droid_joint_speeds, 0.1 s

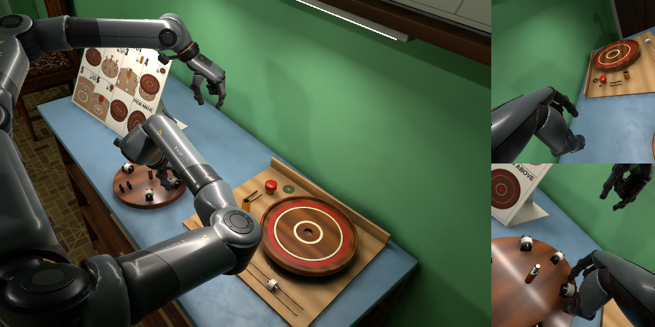R joints 73 13 -68 91 -143 84 -106, 454 193 40, 0 1 -100, 97 25 0, 20, tips 17 21 123, 26 72 125, 6 43 72, -13 40 64. L joints 78 84 -72 98 112 -53 -17, 629 281 192, 0 0 -100, -71 70 0, 20, tips 17 -21 123, 26 -72 125, 6 -44 75, -13 -40 66. Torso joints 630. Base. Camera 126 -526 776, 47 59 -65, 80 -60 4

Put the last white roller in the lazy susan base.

[0.16, 0.06, 0.15, 0.10, 0.15, 0.22, 0.03, 0.78, 0.000, 0.000, 0.000, 0.000, 0.000, 0.000, 0.000, 0.000, 0.000, 0.002, 0.002, 0.011, 0.00, 0.00, 0.00, 0.01, 0.00, 0.00, 0.00, 0.79, 0.000, 0.000, 0.000, 0.000, 0.000, 0.000, 0.000, 0.000, 0.000, 0.000, 0.000, 0.000, 0.000, 0.000, 0.000, 0.00]
